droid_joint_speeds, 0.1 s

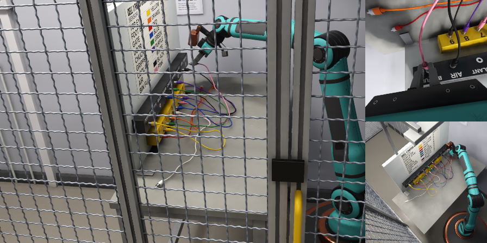R joints 18 11 84 31 54 -51, 876 -160 180, 62 25 -75, -37 93 0, 13. Camera -253 1452 901, 54 -70 -47, -82 -57 -9

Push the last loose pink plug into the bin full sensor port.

[-0.03, 0.03, -0.04, -0.04, -0.02, 0.09, 1.00]
